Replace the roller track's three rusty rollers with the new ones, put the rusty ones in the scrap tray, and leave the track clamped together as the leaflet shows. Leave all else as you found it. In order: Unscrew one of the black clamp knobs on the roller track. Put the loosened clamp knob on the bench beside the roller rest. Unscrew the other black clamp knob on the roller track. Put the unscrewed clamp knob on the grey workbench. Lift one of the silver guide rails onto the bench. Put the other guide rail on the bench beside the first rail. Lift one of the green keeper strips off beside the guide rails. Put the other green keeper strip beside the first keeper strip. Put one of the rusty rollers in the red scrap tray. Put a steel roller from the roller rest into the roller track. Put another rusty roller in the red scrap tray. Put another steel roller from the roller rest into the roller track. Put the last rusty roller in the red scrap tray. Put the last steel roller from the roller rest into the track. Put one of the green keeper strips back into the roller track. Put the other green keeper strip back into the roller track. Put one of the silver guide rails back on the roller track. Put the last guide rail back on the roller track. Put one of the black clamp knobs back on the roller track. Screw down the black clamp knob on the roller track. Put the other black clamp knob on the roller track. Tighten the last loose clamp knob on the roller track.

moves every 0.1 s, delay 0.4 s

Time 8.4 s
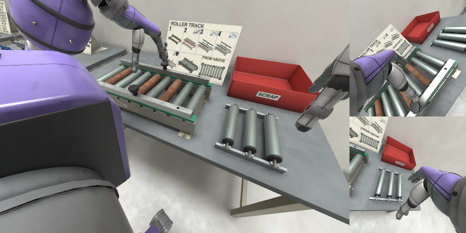C546 R555526283500600500574500567096t515488623i521606624m504606625r487607622e593498221 L483536343500600500426500433096t515512623i521394624m504394625r487393622e412540318 E548547

hold
B500501501
B499504503
B498508505
B498512508
B497516511
B496519514
B495523515
B495526517
B494529520
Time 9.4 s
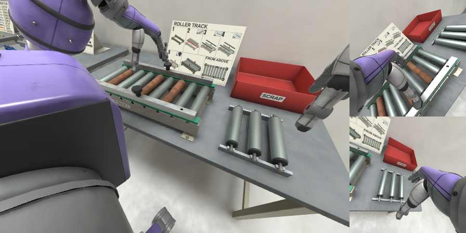C546 R552525289500600500574500568096t515488623i521606624m504606625r487607622e591497228 L480534348500600500426500432096t515512623i521394624m504394625r487393622e409538323 E548547

B493531522
B493533523
B493534524
B492536525
B492537526
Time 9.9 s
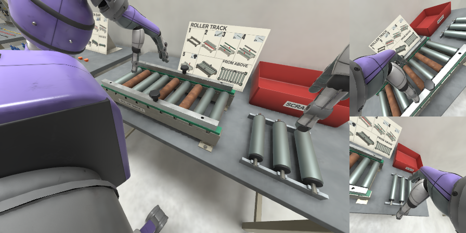C547 R550528288500600500574500568096t515488623i521606624m504606625r487607622e589500227 L478538347500600500426500432096t515512623i521394624m504394625r487393622e407542321 E548547

B491538526
B491538526
B492538526
B493536525
B493535524
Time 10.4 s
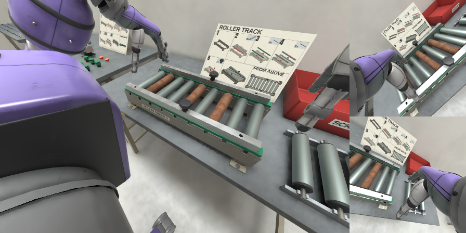C547 R549529287500600500573500568096t515488623i521606624m504606625r487607622e589502226 L477539346500600500427500432096t515512623i521394624m504394625r487393622e406543320 E548547

B492535524
B493532523
B493530521
B494527519
B495524517
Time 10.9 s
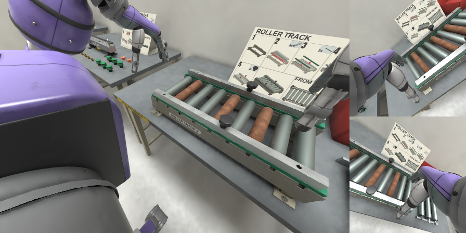C547 R552525284500600500573500568096t515488623i521606624m504606625r487607622e591497223 L479534342500600500427500432096t515512623i521394624m504394625r487393622e409538316 E548547

B496521515
B496518512
B497515510
B498511508
B499507505
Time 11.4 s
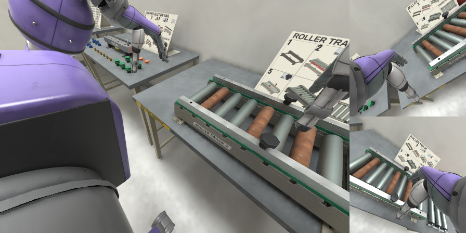C547 R552529286500600500574500568096t515488623i521606624m504606625r487607622e591501224 L480539345500600500426500432096t515512623i521394624m504394625r487393622e409543319 E548547

B499504502
hold
hold
hold
hold
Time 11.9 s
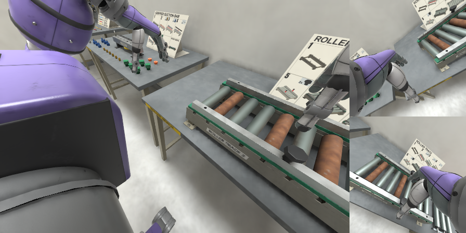C547 R551528282500600500574500568096t515488623i521606624m504606625r487607622e590500221 L479538341500600500426500432096t515512623i521394624m504394625r487393622e408542316 E548547

hold
hold
E487491
E460473
E426449
E396429
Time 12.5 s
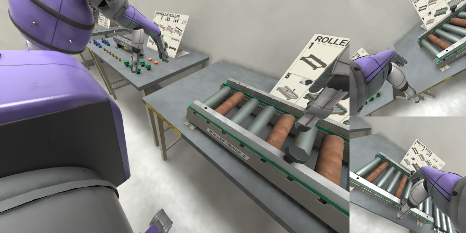C547 R551528282500600500574500568096t515488623i521606624m504606625r487607622e590500221 L479538341500600500426500432096t515512623i521394624m504394625r487393622e408542316 E548547

E378417
E375415
E388424
E417443
hold
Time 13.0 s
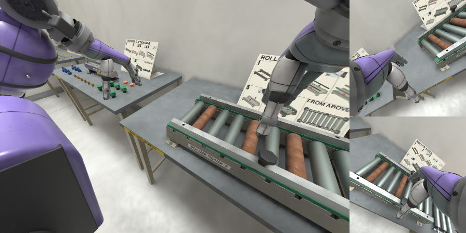C539 R541532292500600500559500580096t515488623i521606624m504606625r487607622e591504239 L459542336500600500441500420096t515512623i521394624m504394625r487393622e394545298 E533537

hold
hold
hold
hold
hold
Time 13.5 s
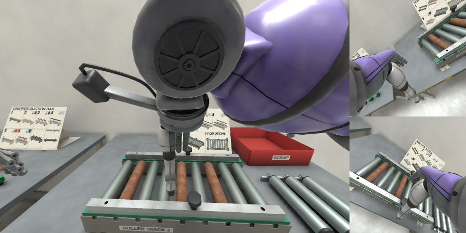C516 R499539304500600500504500600096t515488623i521606624m504606625r487607622e570511288 L406549294500600500496500400096t515512623i521394624m504394625r487393622e374552226 E502515

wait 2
Ri499500500m500490500r500497501
Ri497500500m500466493r500476499
Ri495500500m501445471r501442481
Ri495500500m502450457r502439455
Rm502471461r503460449
Rm501491479
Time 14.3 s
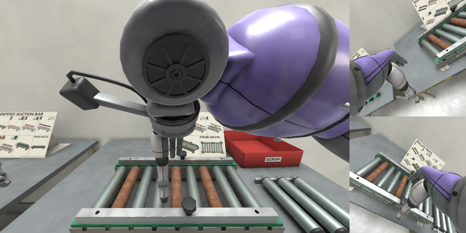C514 R490541301500600500500500600096t515488623i521606624m504601625r487605622e562513288 L398551288500600500500500400096t515512623i521394624m504394625r487393622e369555219 E500514

Rm501498492r501499484
Rm500500494
Rt500503501i500491502
R501502500500499500500t500509502i500486502e503498498
R502504501500498500500t500511501i500484501
